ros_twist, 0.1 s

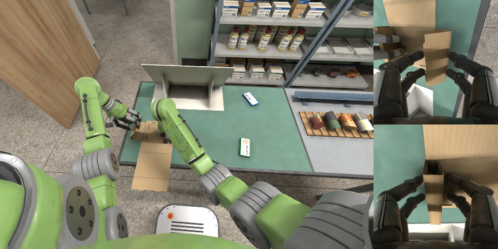R 487 113 881, 17 0 -99, -2 100 0, 42, tips 18 -29 147, 18 29 146, -18 29 147, -18 -29 147. L 492 291 934, 0 -40 -92, 0 92 -40, 40, tips 18 28 147, 18 -28 146, -18 -28 146, -18 28 146. Base. Head 4 58. Camera 100 6 1595, 53 4 -85, 7 -100 0

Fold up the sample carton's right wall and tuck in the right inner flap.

right_twist: {linear: {x: 0.000, y: 0.000, z: 0.000}, angular: {x: 0.00, y: 0.00, z: 0.00}}
right_gripper: {position: 0.050}
right_thumb: {thumb_x: 0.000, thumb_y: 0.000, thumb_z: 0.000}
right_index: {index_x: 0.000, index_y: 0.000, index_z: 0.000}
right_middle: {middle_x: 0.000, middle_y: 0.000, middle_z: 0.000}
right_ring: {ring_x: 0.000, ring_y: 0.000, ring_z: 0.000}
left_twist: {linear: {x: -0.005, y: 0.018, z: 0.047}, angular: {x: 0.00, y: 0.00, z: 0.00}}
left_gripper: {position: 0.040}
left_thumb: {thumb_x: 0.000, thumb_y: 0.000, thumb_z: 0.000}
left_index: {index_x: 0.000, index_y: 0.000, index_z: 0.000}
left_middle: {middle_x: 0.000, middle_y: 0.000, middle_z: 0.000}
left_ring: {ring_x: 0.000, ring_y: 0.000, ring_z: 0.000}
cmd_vel: {linear: {x: 0.000, y: 0.000}, angular: {z: 0.00}}
head: {pan: 0.00, tilt: 0.00}
